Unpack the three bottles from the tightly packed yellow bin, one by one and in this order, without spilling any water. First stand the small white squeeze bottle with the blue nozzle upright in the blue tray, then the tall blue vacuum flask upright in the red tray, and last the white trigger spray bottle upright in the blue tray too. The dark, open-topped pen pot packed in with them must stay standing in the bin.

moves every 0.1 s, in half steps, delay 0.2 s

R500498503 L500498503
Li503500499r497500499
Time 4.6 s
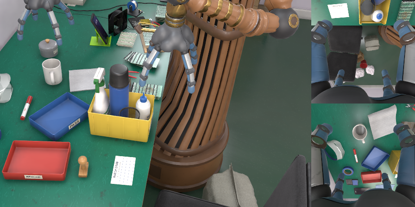C542 R405700573500600500560500420195t500390679i609500679m500609679r391500679e476662642 L524686493500600500440500580195t500610679i610500679m500390679r390500679e617652523

Li513500495r487500495
Li523500489r477500489
Li529500483r471500483
Li523500484r477500484
hold
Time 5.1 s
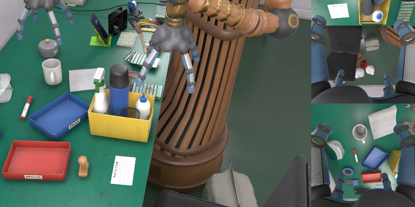C542 R404700573500600500560500420195t500390679i609500679m500609679r391500679e476662642 L524686493500600500440500580195t500610679i627500672m500390679r373500672e617652523

Li507500494r493500494
Li503500497
Lt500499500m500501500
R501500504 L511500504t500494500m500506500e515492495
R501500507 L528504505498498501500t500489500m500512500e543478492
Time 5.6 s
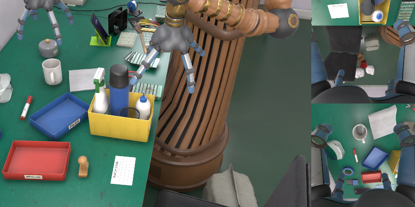C542 R404700573500600500560500420195t500390679i609500679m500609679r391500679e476662642 L524686493500600500440500580195t500610679i646500658m500390679r354500657e617652523

R498498510 L549508502497494505500t500489500m500512500e573460490
R498498513 L565510502498494507500t500491500m500511500e598446492
R499498514 L579514503498492507500t500494500m500511500e602448515
R499498514498500501500 L583516505497490508500t500495500m500511500e598462550
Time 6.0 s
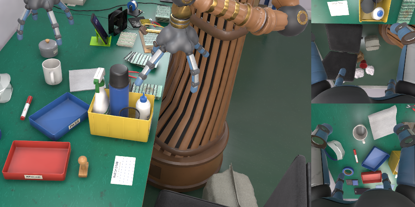C542 R404700573500600500560500420195t500390679i609500679m500609679r391500679e476662642 L530687493499600499438500579178t500599679i646500657m500402679r354500657e627647522

R495500515 L585522507495490510500t500495500m500511500e592472574
R495500515 L583532514495490510500t500493500m500511500e584474586
R495498515 L573544524496488511500t500492500m500511500e575476594
R495498515 L550560537496486511500t500492500m500511500e554486594
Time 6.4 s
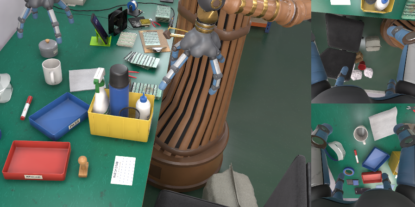C542 R404700575500600500560500420195t500390679i609500679m500609679r391500679e477662643 L545691493494600496434499575160t500592679i646500657m500413679r354500657e649638532

R495500515 L523572549496486511500t500492500m500512500e531498589
R495500515498500501500 L493576556493486511500t500492500m500512500e510512576
R495500515 L470574557493486511500t500492500m500512500e494524563
R495500515 L449566554495486512500t500492500m500512500e478534551
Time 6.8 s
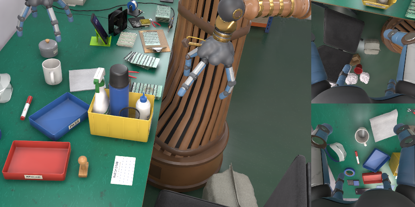C542 R402700579500600500560500420195t500390679i609500679m500609679r391500679e477663645 L558704500485598491426495567134t500582679i646500657m500428679r354500657e662634552

R496498517 L437558549495486512500t500492500m500512500e465538543
R496500517 L424546541495488512500t500489500m500512500e455544533
R496500517 L415534533492488512500t500488500m500513500e446550526
R496500517500500503500 L407520524493488511500t500488500m500506500e438552516
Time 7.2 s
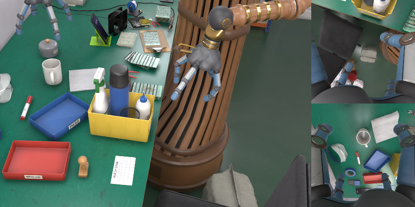C542 R401700581499600499560500420195t500390679i609500679m500609679r391500679e477663646 L548720511478596484420491559110t500571679i646500657m500442679r354500657e658641565

R496498517 L402510515495488512500t500487500m500506500e430552510
R496498514 L403502509493488511500t500487500m500504500e427548507
R496498514 L409500507495490510500m500501500e427544504
R496498514 L419498506497492508500t500493498i498500502m500512497r502500502e433536502
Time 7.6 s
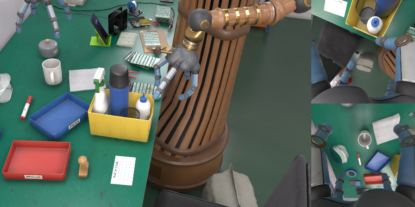C542 R400700584498600499560500420195t500390679i609500679m500609679r391500679e478664647 L527725516472593478416487552084t500556679i646500657m500453679r354500657e644652569

R499500511 L437502506497494505500t500497500i501500500m500501500r501500500e446528501
R499498508 L460510505t500495498i500500501m500506498e463518500
L480516504498498501500t500498501i501500499m500496501r498500498e480510498
R501498504 Lr497500497
